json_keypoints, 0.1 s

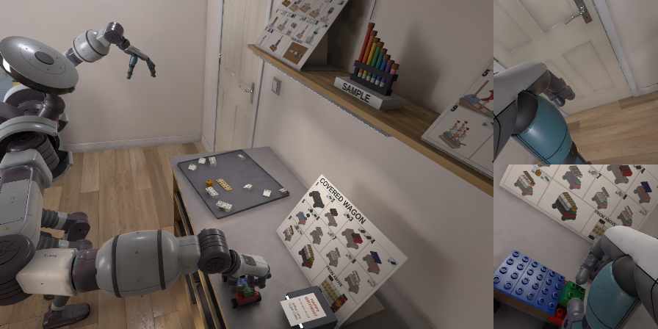R 619 -838 76, 5 -4 -100, 98 -18 6, 14, tips 24 33 133, 26 79 135, 9 56 79. L 600 481 329, 0 0 -100, -98 -18 0, 119, tips 21 14 152, 30 -130 154, 6 -130 154. Camera 269 -1279 866, 46 71 -53, 87 -47 11
{"right": {"points": [612.9, -833.9, 196.2, 602.8, -835.3, 75.5, 635.8, -841.4, 77.5], "thumb": [24.2, 33.4, 133.2], "index": [26.1, 78.8, 135.4], "middle": [8.7, 55.8, 79.1]}, "left": {"points": [599.6, 480.9, 449.4, 531.2, 468.7, 329.4, 668.0, 493.2, 329.4], "thumb": [21.4, 13.5, 151.9], "index": [29.9, -129.6, 153.6], "middle": [5.8, -130.2, 154.5]}}

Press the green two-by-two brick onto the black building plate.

{"right": {"points": [612.8, -833.9, 207.2, 603.1, -835.4, 86.5, 635.5, -841.4, 88.5], "thumb": [24.2, 34.4, 133.2], "index": [26.0, 79.9, 135.4], "middle": [8.7, 54.8, 82.1]}}
